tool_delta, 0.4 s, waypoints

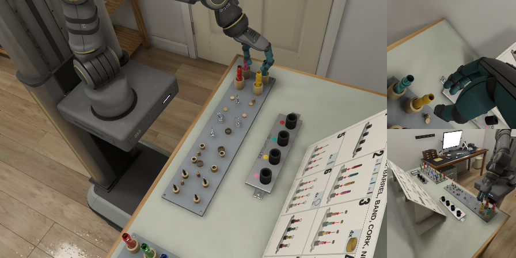R 92 657 679, 0 100 0, 87 0 -49, 27, tips 13 19 104, 20 59 105, 5 59 105. Base. Camera 1636, -9 80 59, 99 12 0

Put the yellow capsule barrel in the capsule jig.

R507506562500500500501t500500500i500500500m500500500 B500500500
